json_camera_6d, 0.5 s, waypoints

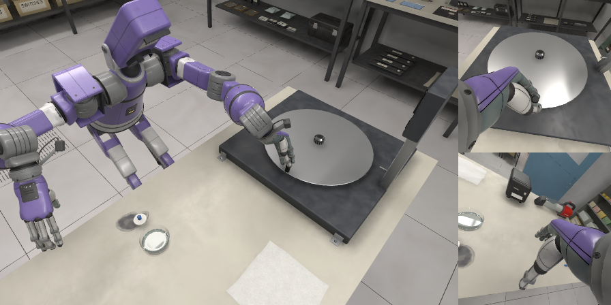R -435 178 758, -2 69 72, 36 68 -64, 96, tips 15 -12 123, 21 106 124, 4 106 125, -13 107 122. L 197 30 981, 38 87 30, -34 43 -84, 12, tips 15 -34 125, 21 -58 126, 4 -64 126, -13 -56 122. Camera 830, 2 -69 -72
{"right": {"position": [-0.435, 0.178, 0.758], "rotation": [0.931, -0.248, 0.267, 0.363, 0.679, -0.638], "gripper": 0.096, "thumb": [0.015, -0.012, 0.123], "index": [0.021, 0.106, 0.124], "middle": [0.004, 0.106, 0.125], "ring": [-0.013, 0.107, 0.122]}, "left": {"position": [0.197, 0.030, 0.981], "rotation": [0.859, -0.221, -0.462, -0.338, 0.433, -0.836], "gripper": 0.012, "thumb": [0.015, -0.034, 0.125], "index": [0.021, -0.058, 0.126], "middle": [0.004, -0.064, 0.126], "ring": [-0.013, -0.056, 0.122]}}

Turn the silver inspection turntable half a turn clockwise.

{"right": {"position": [-0.435, 0.178, 0.758], "rotation": [0.932, -0.248, 0.266, 0.363, 0.679, -0.638], "gripper": 0.096, "thumb": [0.015, -0.012, 0.123], "index": [0.021, 0.106, 0.124], "middle": [0.004, 0.106, 0.125], "ring": [-0.013, 0.107, 0.122]}, "left": {"position": [0.184, 0.019, 0.989], "rotation": [0.856, -0.146, -0.496, -0.398, 0.426, -0.813], "gripper": 0.000, "thumb": [0.016, -0.042, 0.121], "index": [0.021, -0.052, 0.123], "middle": [0.004, -0.058, 0.125], "ring": [-0.012, -0.054, 0.122]}}
